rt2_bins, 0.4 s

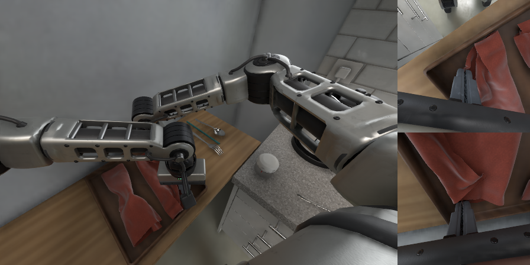R 503 9 21, 30 13 -95, -40 92 0, 2. L 306 -65 21, 0 0 -100, 36 93 0, 2. Base. Head -22 45. Camera 116 -30 443, 66 -27 -71, -37 -93 0

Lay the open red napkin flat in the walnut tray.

0 125 126 154 128 128 128 255 129 124 155 129 127 128 255 128 128 128 128 128
